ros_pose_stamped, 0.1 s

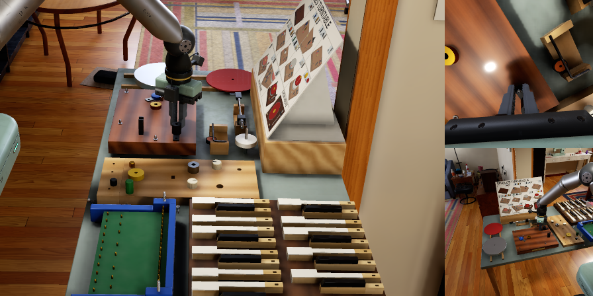R 521 268 827, 0 0 -100, 88 -48 0, 13. Base. Camera 544 -1274 1673, 5 86 -51, 100 -3 5
pose: {position: {x: 0.5212, y: 0.2675, z: 0.8268}, orientation: {x: 0.860, y: 0.510, z: -0.002, w: 0.001}}
gripper: {position: 0.0127}
base: {forward: 0.0000, left: 0.0000, turn_left: 0.000}

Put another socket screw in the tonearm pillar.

pose: {position: {x: 0.5181, y: 0.2667, z: 0.8514}, orientation: {x: 0.860, y: 0.510, z: -0.002, w: 0.001}}
